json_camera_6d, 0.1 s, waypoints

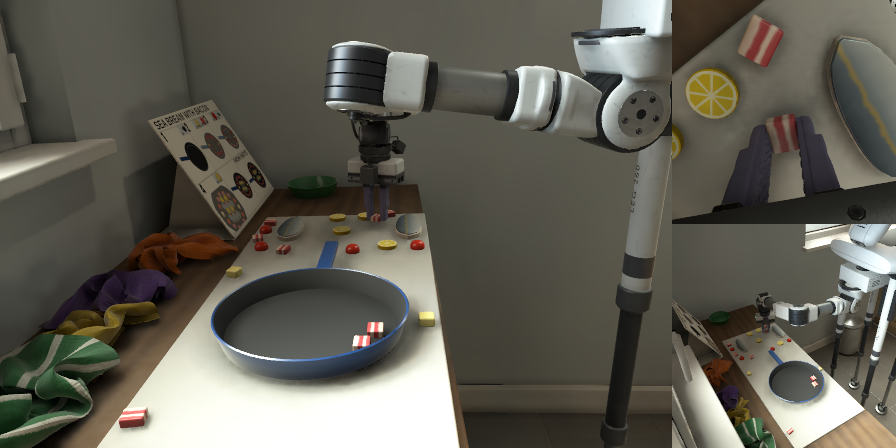R 89 -21 1172, 5 95 32, 88 10 -45, 21. Base. Camera 391, -6 -95 -31
{"arm": {"position": [0.089, -0.021, 1.172], "rotation": [0.463, -0.303, 0.833, 0.885, 0.103, -0.455], "gripper": 0.021}, "base": [0.000, 0.000, 0.000]}

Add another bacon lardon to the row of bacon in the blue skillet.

{"arm": {"position": [0.080, -0.032, 1.081], "rotation": [0.453, -0.306, 0.837, 0.890, 0.094, -0.447], "gripper": 0.019}, "base": [0.000, 0.000, 0.000]}
